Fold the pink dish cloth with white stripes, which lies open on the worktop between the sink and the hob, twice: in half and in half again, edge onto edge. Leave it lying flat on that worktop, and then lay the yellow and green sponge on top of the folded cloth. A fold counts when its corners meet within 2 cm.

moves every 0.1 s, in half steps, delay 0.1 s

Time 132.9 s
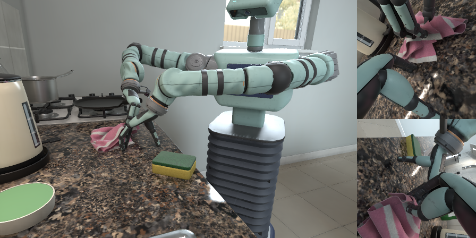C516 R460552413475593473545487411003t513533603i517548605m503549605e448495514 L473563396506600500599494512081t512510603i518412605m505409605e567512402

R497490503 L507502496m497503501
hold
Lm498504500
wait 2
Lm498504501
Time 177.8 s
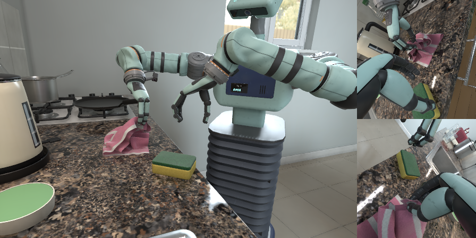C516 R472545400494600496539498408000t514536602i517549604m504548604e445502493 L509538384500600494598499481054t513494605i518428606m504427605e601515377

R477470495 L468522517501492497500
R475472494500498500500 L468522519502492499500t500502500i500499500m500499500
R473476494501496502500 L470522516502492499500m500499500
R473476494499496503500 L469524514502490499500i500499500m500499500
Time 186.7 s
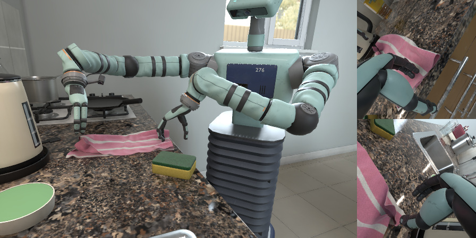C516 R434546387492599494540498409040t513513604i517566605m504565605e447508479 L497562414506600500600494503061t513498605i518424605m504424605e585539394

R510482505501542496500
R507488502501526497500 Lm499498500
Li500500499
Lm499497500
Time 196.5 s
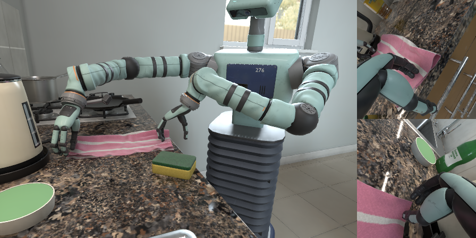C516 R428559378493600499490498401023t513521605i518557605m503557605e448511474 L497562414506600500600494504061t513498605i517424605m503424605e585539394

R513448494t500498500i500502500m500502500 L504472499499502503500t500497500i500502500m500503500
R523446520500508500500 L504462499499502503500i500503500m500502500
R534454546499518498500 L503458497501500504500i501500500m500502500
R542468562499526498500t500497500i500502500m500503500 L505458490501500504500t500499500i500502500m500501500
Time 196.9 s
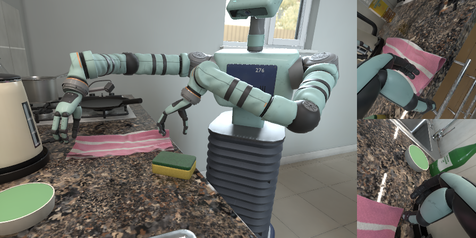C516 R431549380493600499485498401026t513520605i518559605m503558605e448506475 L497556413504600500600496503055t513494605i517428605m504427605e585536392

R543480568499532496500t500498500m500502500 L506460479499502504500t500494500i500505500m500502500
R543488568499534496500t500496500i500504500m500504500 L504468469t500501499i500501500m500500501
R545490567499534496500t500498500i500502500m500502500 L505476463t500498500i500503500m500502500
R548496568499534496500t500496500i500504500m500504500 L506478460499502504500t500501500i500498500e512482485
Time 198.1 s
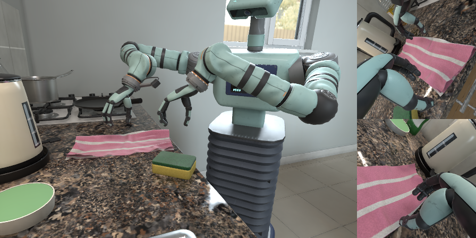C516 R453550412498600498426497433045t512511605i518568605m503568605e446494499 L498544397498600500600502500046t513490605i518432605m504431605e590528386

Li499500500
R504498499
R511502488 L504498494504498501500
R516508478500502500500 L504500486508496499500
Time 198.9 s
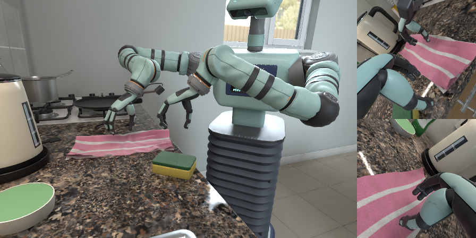C516 R457555404498600499425498434045t512511605i518569605m503568605e445499490 L498545392497600508600503504046t513490605i517432605m504431605e591530385

R515530480498502501500 L505502471509498501500
R508536493 L505500477509496501500
R504528499 L503498484509496501500
R503514501 L503498489508496499500
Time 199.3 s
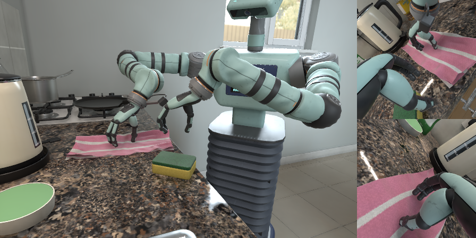C516 R459562400498600499424498435045t512511605i518569605m503568605e446504483 L499546386496599516600503507046t513490605i517432605m504431605e592530385

R509506503
R516504505 L504498499
R521504508t501498500e501498491 L502498499501500502500
R527502510t502496500
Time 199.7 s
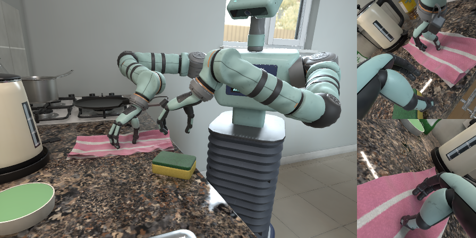C516 R461563401498600498424497435043t511513604i518569605m503568605e446505482 L499546385496598518600502508046t513490605i517432605m504431605e592530385

R529502511t502495500
R529502511t502494500
R532502513
R529502511t502495501
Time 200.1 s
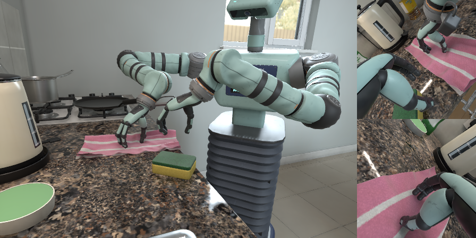C516 R466563402498600498424498435044t512512604i518569605m503568605e446504481 L499546385496598519600503508046t513490605i517432605m504431605e592531385

R524502509
R519502506
R512502504t502495500
hold
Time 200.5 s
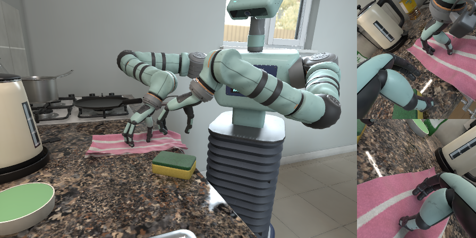C516 R471563404498600498424498435046t513510605i518569605m503568605e446504480 L499546385496598519600503508046t513490605i517432605m504431605e592531385

hold
hold
R505502503t501498500
hold
R503494503
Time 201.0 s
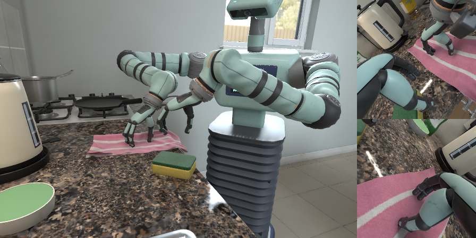C516 R471563404498600498424498435047t513509604i518569605m503568605e446504480 L499546385496598519600503508046t513490605i517432605m504431605e592531385

R503486503498502501500t501499501
R502474506496506499500 L497498503
R500468513492510496500t499502500 L489500506
R499474523490512495500t499503500 L473504509
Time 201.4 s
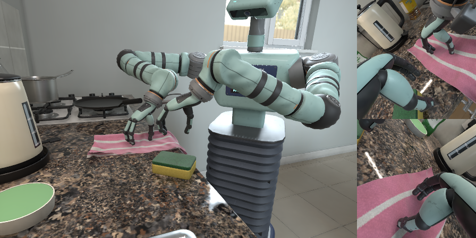C516 R471561405499600497423497437049t514507605i518569605m503568605e446503481 L498546385496598519600503508046t513490605i517432605m504431605e591531385

R500482532489514493500 L461506509
R497488537489514493500 L457508510500498500500
R497494537489514493500 L458510512
R499496536489514493500 L458512512
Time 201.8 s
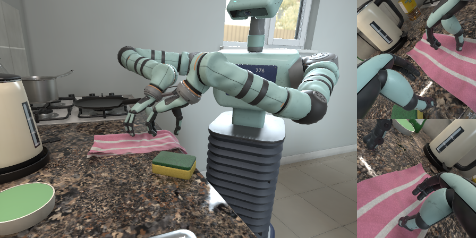C516 R470557411503599489416496445046t513510605i518569605m503568605e445500488 L490548387496598519600502508046t513490605i517432605m504431605e584529389

R499498536490514495500 L460514513
R498508532490514495500 L464518518498498501500
R500516525489512493500 L467522521
R501524516492510494500 L471526520e475488525
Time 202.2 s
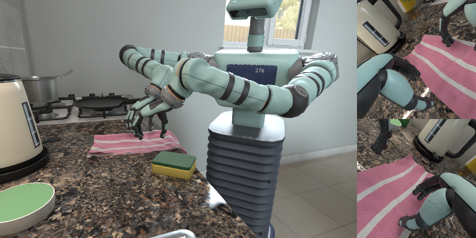C516 R469558418506598480411496455046t513510605i518569605m503568605e445498496 L481552390496598519600502509046t513490605i517432605m504431605e576526396

R502526506495508497500 L475530519e480488521
R503520501 L483534512e485494520
R503510501 L492536509e492504513
L499524504e496504508
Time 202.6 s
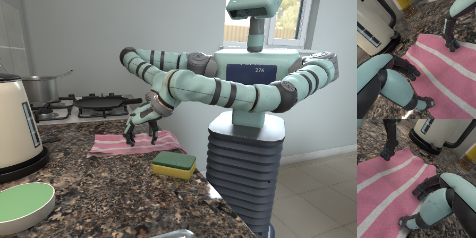C516 R469563420507597475408496460046t513510605i518569605m503568605e445500498 L474560393496598519600502509046t513490605i517432605m504431605e571525400

L503514501e499502503
Le499500503
Rt499499499m500500501
Lt499500500
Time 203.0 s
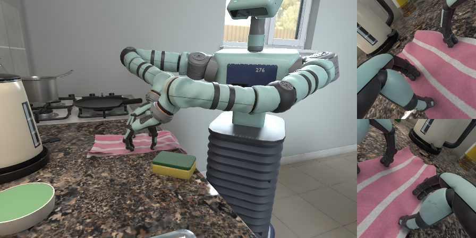C516 R469563420507597475408496460045t514511605i518569605m504569605e445501498 L474563394496598518600503509046t513490605i517432605m504431605e571525401

Rt498499499
R502506499500500500500t499502500i500497500m500497501 Lt499497500i500503500m500503501
R504506499499500504500t500505500m500499500 L503504501499498504500t500496500m500501500
R504504501498502507500t500512500i500493500m500497500 L503506501501498508500t500489499i500507500m500503500e513512489
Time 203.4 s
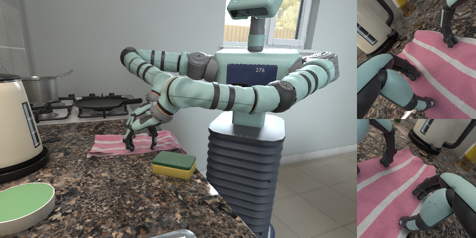C516 R469563420506596474408495460045t513510604i518567605m504568605e445501497 L474563394495598518599503510045t513490605i517433605m504432605e571525401

R504504499497502505500t501518498i499490499m500495499 Lt501482497i500510499m500505499
Rt500517497i499490498m500494499 Lt501482497i500510498m500506499
R499504498499500503500t500514497i500491498m500493499 L500504500499500503500t500485497i500509498m500507499e506502494
Rt500509498i500493499m500493500 L501502502499500504500i500507499m500507500e508500491
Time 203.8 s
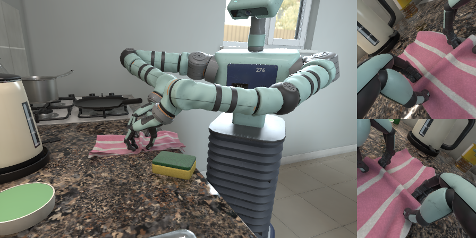C516 R469563420503596473408491461020t514527602i517557604m504563604e445502496 L474563394492598518599506510021t514474602i517443604m504437604e572526399

R504500501499502503500t500506499i500495499m500494500 Lt500494499i500505499m500506500
R505500503499502504500t500504499i500495499m499494500 L507500502501498502500t500495499i500504499m500505500
Rt500504499i500496499m499495500 L507500502501498504500t500495499i500504499m500505500
R504500501501500502500t500504499i500496499m500496500 L505500503499500504500
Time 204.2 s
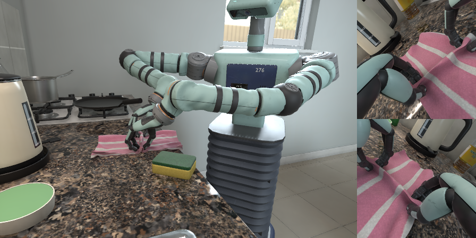C516 R469563420500596472408488462007t514534601i517550603m504556603e445503495 L474563394489598518599509511007t514466601i517450603m504444603e574526397

Ri500497500m500497501 L504500501499500504500t500497500i500503500m500503501
R502498499t500504499i500496499m500497500 L505498503t500497499i500504499m500503500
R504496499t500504499m500497500 L505496503501498502500t500496499m500503500
R504496499t500505499i500495499m500497500 L503496501t500495499i500505499m500503500
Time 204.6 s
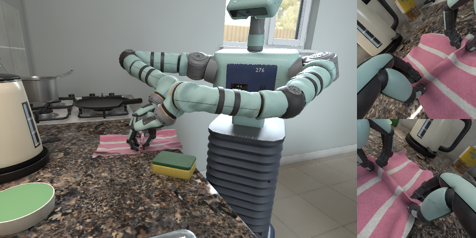C516 R469563420499596472408488462003t514535601i517549603m504553603e445503495 L474563394487598517599512511003t514465601i517451603m504447603e576528397

L503494501
R503494501t500506498m500498500 Li500506499m500503500
R503492501t500507498i500494498m500497500 L504492501t500494498i500507498m500503500
R503492501i499493498 L503492501t500493498m500503500
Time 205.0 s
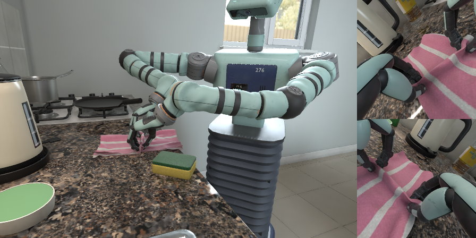C516 R469563419499596472408488462002t514536601i518549604m504551604e445503495 L474563394486597517599512512002t514465602i518451604m504449604e576528396

R503490501499500503500 L503488501501502502500i499507498m500503499
R502484499499502504500t500507497i499492498m500497499 L503482501499502504500t500492497m500503499
R499470498499502504500t501508497 L502470499499500504500i499508498m500504499
R499460496499500504500i500492497m500497499 L501462497499500504500t500491497i500509497
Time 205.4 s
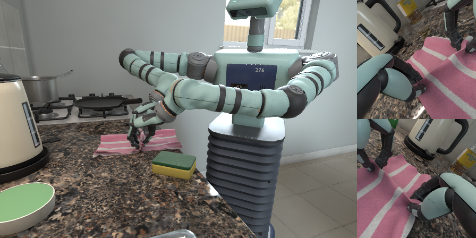C516 R469560419497596472408486463001t514536602i517549604m504549604e445502494 L473560394484597517598514511001t514465602i517451604m504451604e576527396

R499462498499500504500i500492497 L502464499499500504500
R499472498499502504500t501509497 L502472499499500504500i500509497m500504499
R500484500 L502484499t500490496
R502494499501500502500i500491497m500497499
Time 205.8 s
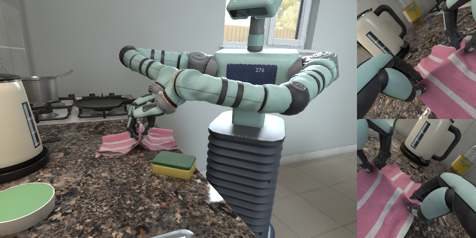C516 R468554418494596471408484464000t514536602i517549604m504549604e445499495 L473554393482597517598517511001t514465603i518452605m504452605e577525394

L503496501i499510496
R503496501 Lm500504498
Rt500510496
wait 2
Rm500497499
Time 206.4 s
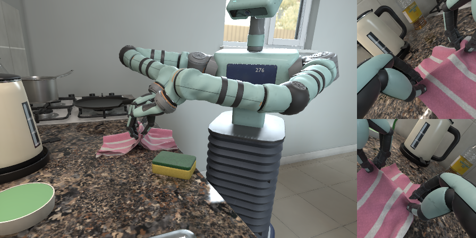C516 R468553418494596471408483463000t514536602i518549605m503548604e445499495 L473554393482597517598517511001t514465603i517452605m504452604e576524394

R503488501499500503500 L503486501501500504500t500489496
R502468499498500507500 L504468501501500508500
R499450496497498511500 L504450499500498513500
R496436495496496518500 L503438495501496516500
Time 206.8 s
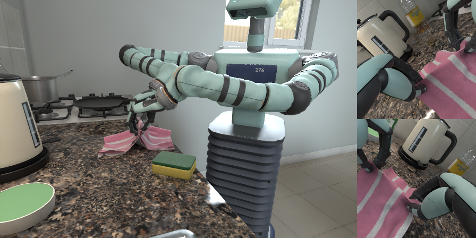C516 R467549418491595470409480463000t514536602i518549605m503548604e445498495 L473549393478596517597521511001t514465603i517452605m504452604e577524394

R491432492494496521500 L499432492501496521500
R485434488494496521500 L495434491499496523500e501510502
R477438482494494521500 L489438485499494523500e491514511
R468440475493494523500 L480442479499492523500e485504513
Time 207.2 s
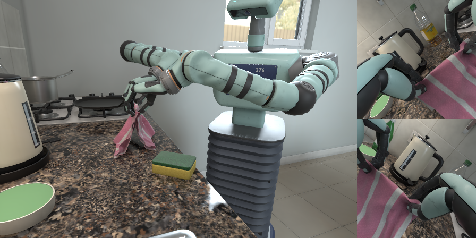C516 R464535416478591466415465461000t514536602i518549605m503548604e446493496 L471535391462591516592536514000t514465603i517452605m504452604e579524392

R460448469491494524500 L473450475497490524500e480500517
R455464466491492524500 L469464470497486524500e478504522
R455476466490490522500 L467476469497486524500
R456486468490490520500 L466486473497488522500
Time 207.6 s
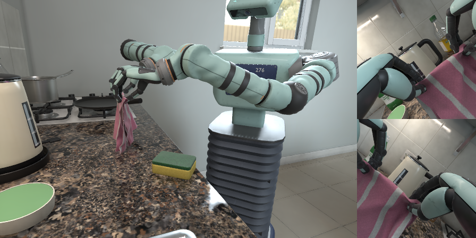C516 R454526408465584459424449459000t514536602i518549605m503548604e446492497 L464526384446583512583551521000t514465603i517452605m504452604e576524395

R459492471491490518500 L469492477496488520500
R467494475492492515500 L474494479497488516500
R478496484493494511500 L483496487497492511500
R492498494 L494498496
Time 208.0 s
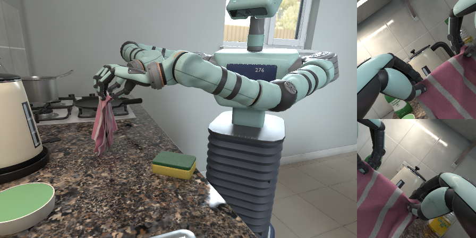C516 R445524401457577452434438458000t514536602i518549605m503548604e446494499 L456524379435576506574561526000t514465603i517452605m504452604e571524400

L503498501499498503500
hold
L505496503
hold
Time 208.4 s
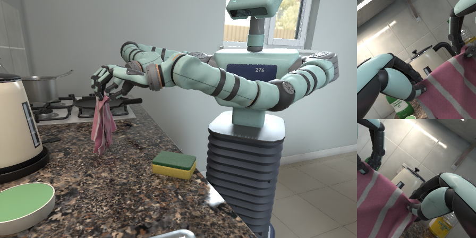C516 R444524401457576451435436458000t514536602i518549605m503548604e446494499 L455524378434575504573563527000t514465603i517452605m504452604e570524401

hold
L506496504
R504496501501500502500
L507496502
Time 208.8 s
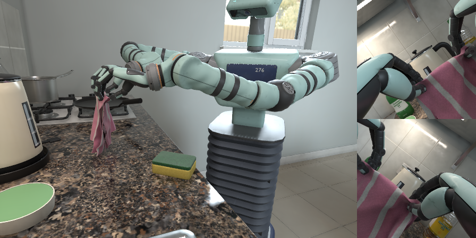C516 R444524401457576451435436459000t514536602i518549605m503548604e446494499 L455524378434575504573563527000t514465603i517452605m504452604e570524401

hold
hold
hold
hold
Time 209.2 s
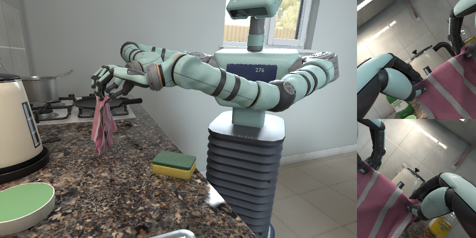C516 R444524401457576451435436458000t514536602i518549605m503548604e446494499 L456524378434575504573563527000t514465603i517452605m504452604e570524401

hold
hold
R518496509503500495500 L518496511501502496500e504510499
R533494517506500487500 L533496518503502489500e510526499
R545494523511500482500 L547494522503502484500e515532495
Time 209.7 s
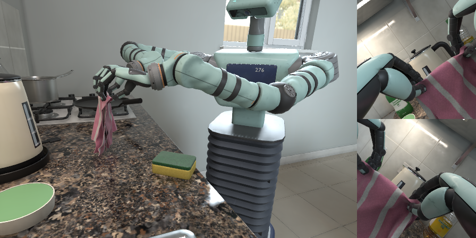C516 R446524402459578452433439457000t514536602i518549605m503548604e446494499 L458524380436577505575561526000t514465603i517452605m504452604e571525401

R556494528514500479500e504480499 L557494527504504482500e518530492
R563492530515500476500 L565494531506506479500e522524489
R565494531517500475500 L568494534505506477500e524516484
R568496532517500473500 L568496534505506477500e523510482
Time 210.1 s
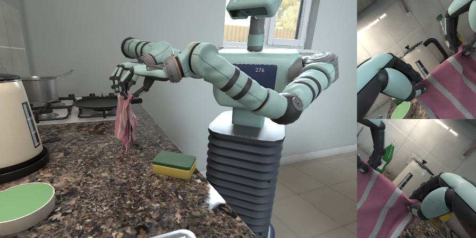C516 R458524408473588461425455452000t514536602i518549605m503548604e447490499 L470524386448585509583549526000t514465603i517452605m504452604e576533399

R569494532517498473500 L568496532505506477500e523506480
R569496530518498473500 L569496532505506477500e525502479
R567498531518498473500 L569498532505506477500e525502479
R566498529517498475500 L569498530504504480500e523500480
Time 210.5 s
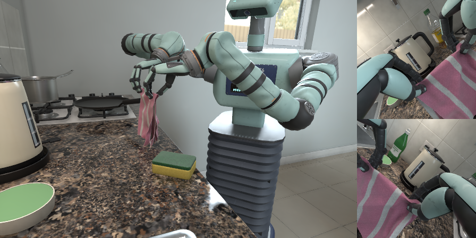C516 R473524416492596472418477447000t514536602i518549605m503548604e448486497 L485524393462591514591534525000t514465603i517452605m504452604e582536394

R563500525515498476500e499504477 L564500529504504480500e522500482
R556500522514498479500i499490497e491540467 L555500526503504482500e518498485
R544500519511498484500e486566458 L545500521502502487500e515498489
R532500515508498487500e489564461 L535500516503502489500e512498492
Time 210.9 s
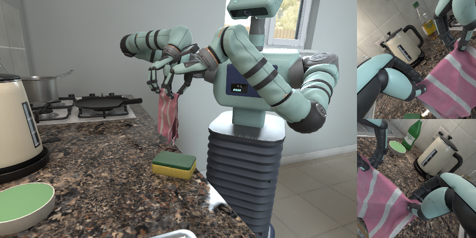C516 R486525421508598483417497444000t514536603i518548605m503548604e447488493 L498525399474595517595522524000t514465603i517452605m504452604e587536391

R524500509505498490500t501511496i499490496m500496499e496548470 L527500512
R515498506e500526481 L515498508501502496500
R507498502502500499500
hold
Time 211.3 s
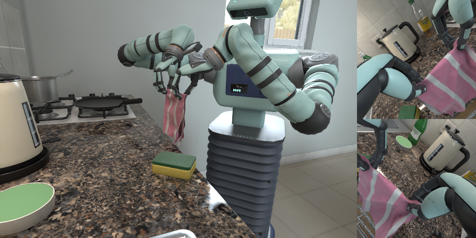C516 R490525423513598486418503443000t513535603i517548605m503547604e446498487 L503526401479596518596517523000t514465603i517452605m504452604e589536389

Rt501512495
R503496501
hold
hold
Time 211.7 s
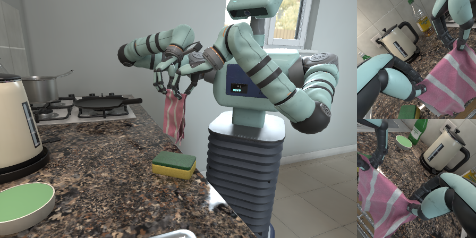C516 R490526423513598486418503443000t513535603i517548605m503547604e446498487 L503526401479596518596517523000t514465603i517452605m504452604e589536389

Ri500490496 L502496499
hold
hold
hold
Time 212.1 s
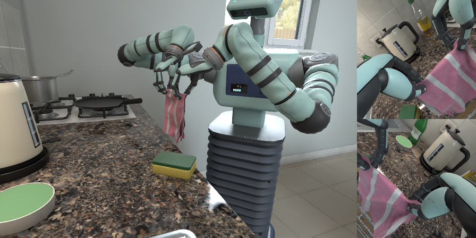C516 R490526423513598486418503443000t513535603i518548605m503547604e446498487 L502525400479596518596517523000t514465603i517452605m504452604e589536389

hold
hold
hold
hold
hold
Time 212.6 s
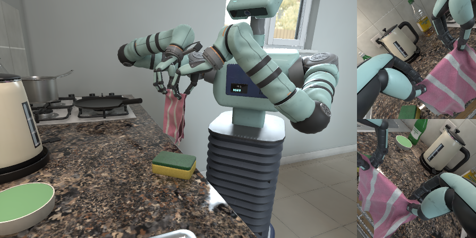C516 R490526423513598486418503443000t513535603i518548605m503547604e446498487 L502525400479596518596517523000t514465603i517452605m504452604e589536389

hold
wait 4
R501506510503500497500e498572480 L499508511502500499500
R495516516504498494500e501624472 L495516516501502497500
R489522506501500497500e505592484 L491520505
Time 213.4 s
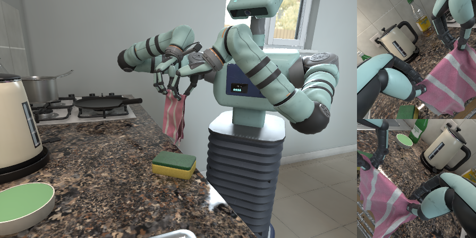C516 R490527425515598488418506443000t513535603i518548605m503547604e446503485 L502527402479596519596516523000t514465603i517452605m504452604e589536390

R490520489499504503500e503542491 L488518489499502498500
R493516479e503520491 L490516476500502500500e504496494
R494514475499502504500e503518491 L490514470e509488489
R490514470497502505500e505522490 L487514468e506488492
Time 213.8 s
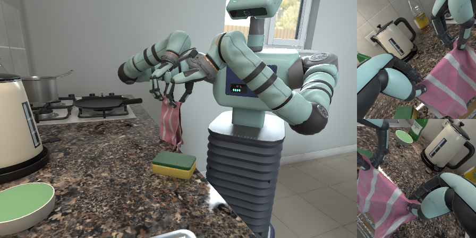C516 R487532422515598487417505444000t513535603i518548605m503547604e446516482 L499532398481596519597515521000t514465603i517452605m504452604e589537390

R487512473496502506500e506524492 L484512472e497492499
R491508486e503518497 L490506482
R499502496
hold
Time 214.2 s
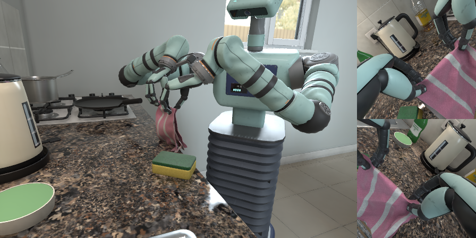C516 R484534417512598486417502445000t513535603i518548605m503547604e447519481 L496534393481596519597515521000t514465603i517452605m504452604e589535389

hold
hold
R503496501
hold
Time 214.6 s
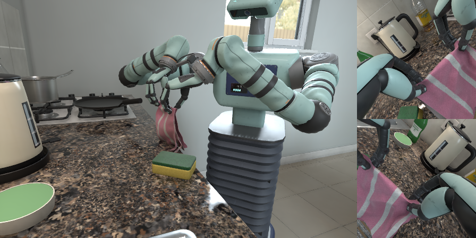C516 R485534417512598485417502445000t513535603i518548605m503547604e447519481 L496534393481596519597515521000t514465603i517452605m504452604e589535389

hold
hold
hold
R492492494499500503500 L492494494e495484497
R479490488e499504504 L479492486e488470496
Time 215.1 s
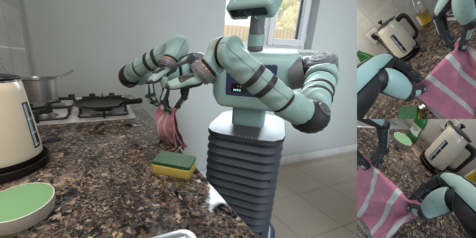C516 R484534416512598485416501445000t513535603i518548605m503547604e447519481 L496534393481596519597515521000t514465603i517452605m504452604e589535389

R472494486499500503500e499502509 L472492484
R470496485497502503500e499508509 L468494485
R475496487496502506500e501512508 L470498487e479476507
R480498490496500506500e502514506 L478500490e488474502
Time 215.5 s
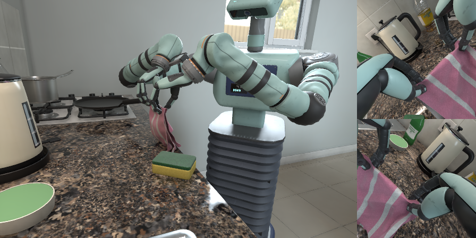C516 R477534413509598484416499446000t513535603i518548605m503547605e447520483 L488534389481596519597515521000t514465603i517452605m504452604e585530389

R492498494e503514501 L490498495
R500498500
hold
hold
hold
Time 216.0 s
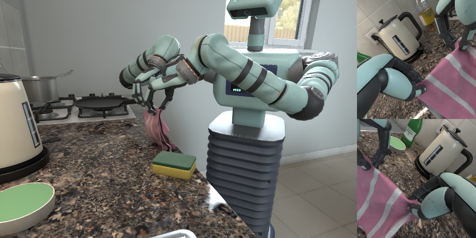C516 R475534412508598482416497446000t513535603i518548605m503547605e447522484 L486534388481596519597515521000t514465603i517452605m504452604e583527389

hold
hold
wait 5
R515480508503500497500e495468497 L515480506500504500500
R526466515504500494500e492434501 L526464515499508498500
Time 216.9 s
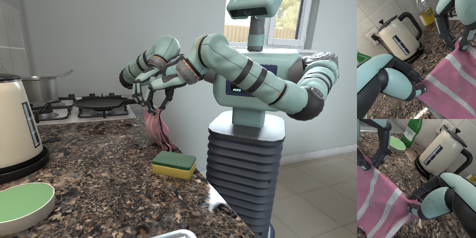C516 R475534412508598483416497446000t513535603i518548605m503547605e447522484 L486534388481596519597515521000t514465603i517452605m504452604e583527389

R536466520505502490500e496426501 L538466519501510496500
R545474523508502487500e499434498 L545478523500512494500
R552486525510504486500e500446494 L553488527499514490500
R556492528511506484500e505446490 L556494528499516485500
